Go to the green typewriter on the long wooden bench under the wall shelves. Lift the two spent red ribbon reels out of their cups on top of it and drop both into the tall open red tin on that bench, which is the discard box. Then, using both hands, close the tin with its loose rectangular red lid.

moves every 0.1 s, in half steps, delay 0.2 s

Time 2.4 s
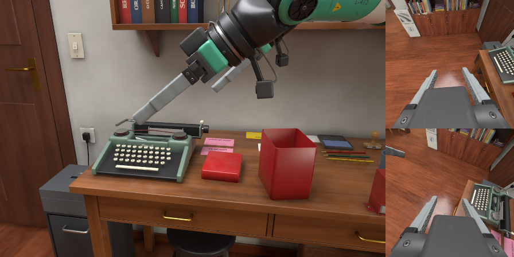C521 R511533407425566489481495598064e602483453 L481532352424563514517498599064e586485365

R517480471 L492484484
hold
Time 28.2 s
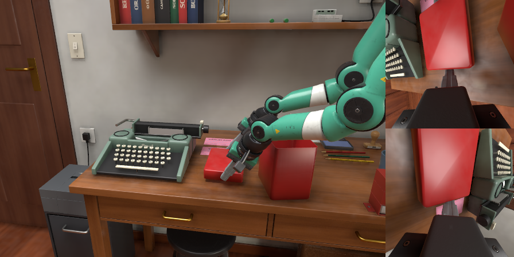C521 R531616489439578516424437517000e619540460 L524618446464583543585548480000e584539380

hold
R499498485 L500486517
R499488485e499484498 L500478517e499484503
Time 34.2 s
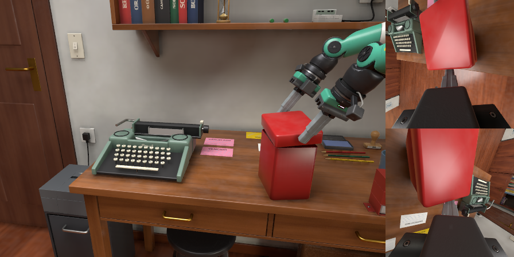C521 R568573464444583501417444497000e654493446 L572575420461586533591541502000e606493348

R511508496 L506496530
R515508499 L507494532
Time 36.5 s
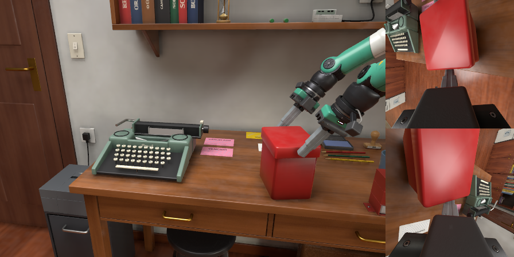C521 R569585466439579496421438500000e646493449 L573585422455584529588547500000e605493357

R498490520 L499490479
hold
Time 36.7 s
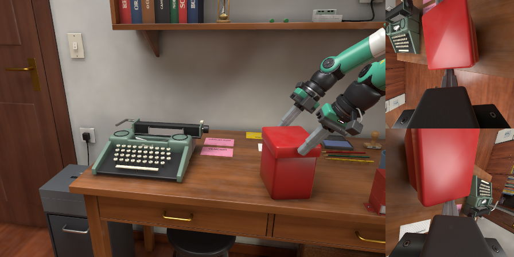C521 R570585466439579495421439501000e646493449 L573584422455584531588547500000e605493356

L499498498
hold
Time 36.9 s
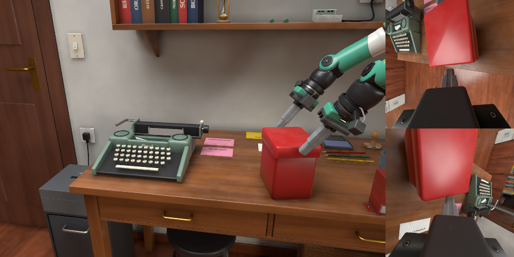C521 R570584468439579495421439501000e646493449 L573583420455584531588547500000e605493353

hold
R506488506500500500540 L513492493501502497540
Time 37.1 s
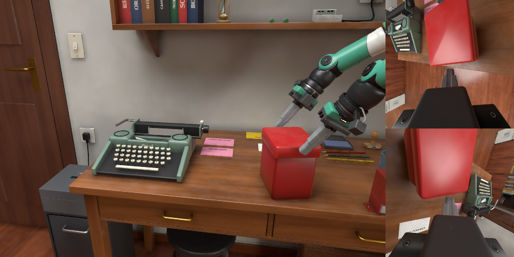C521 R569584469439579495421439501000e645493449 L573583420455584532588547500000e605493352

R513476512503502501540 L525484487504504494540
R523456522503502501540 L549472476509508490540
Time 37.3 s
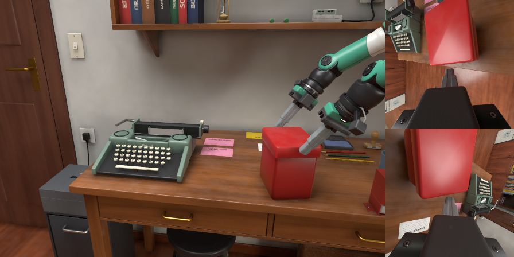C521 R569584469439579495421439501000e645493449 L573582420455584532588547500000e605493352

R528440530505504502540 L565462468513512489540
R532430535506504504540 L577454464516514486540
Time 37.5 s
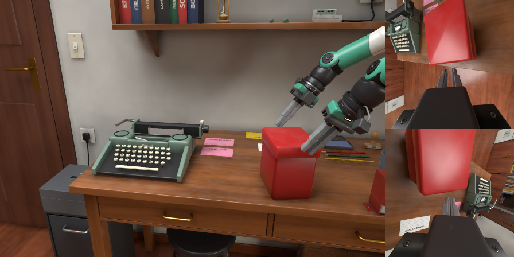C521 R571582470439579496421439501008e647493448 L576581418457584533589545499018e605493350

R534430535508506504540 L577454464516514486540
R528442530505504502536 L564462471513512489526
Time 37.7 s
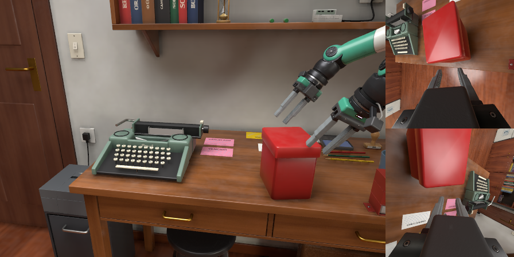C521 R574574474438578498422438501044e653493443 L584576414463584540591541497054e603491339

R521456522505504502500 L548472479510510492500
R512476515 L528484488506506494500
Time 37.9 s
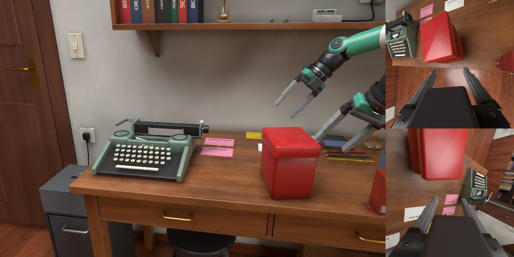C521 R577568477437578500422437501072e655492439 L590572411468583545592538496080e599489333

hold
hold
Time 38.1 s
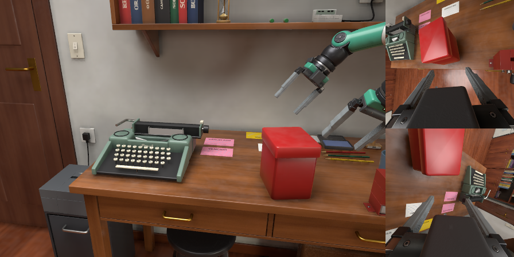C521 R578566478437577502423437501080e655492438 L593571410470583547593537494080e597488332

hold
hold
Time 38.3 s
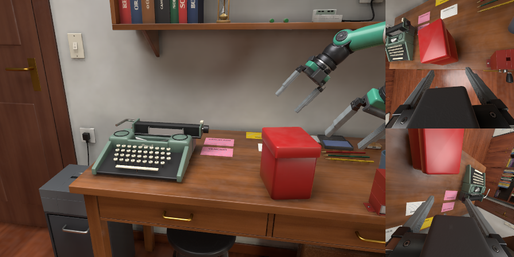C521 R579565479437577502423437501080e656492437 L594570410471583548593536494080e595488331

hold
hold
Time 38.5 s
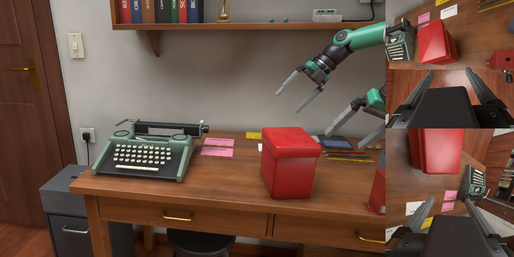C521 R579565479437577502423436501080e656492437 L594570410471583548593536494080e595488331

hold
hold
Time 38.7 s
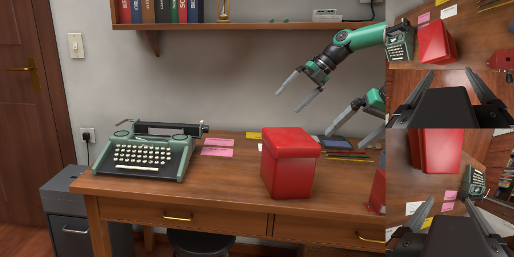C521 R579565479437577502423436501080e656492437 L594570410471583548593536494080e595488331

hold
hold
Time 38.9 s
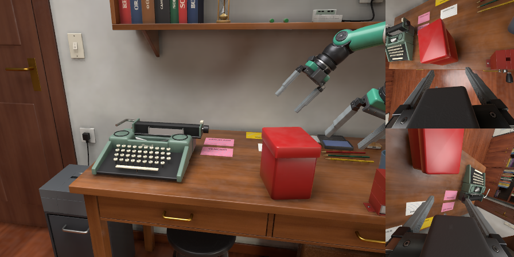C521 R579565479437577502423436501080e656492437 L594570410471583548593536494080e595488331

hold
hold
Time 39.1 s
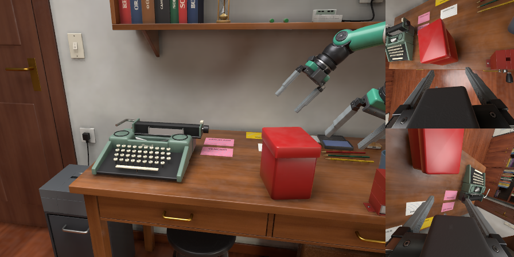C521 R579565479437577502423436501080e656492437 L594570410471583548593536494080e595488331

done
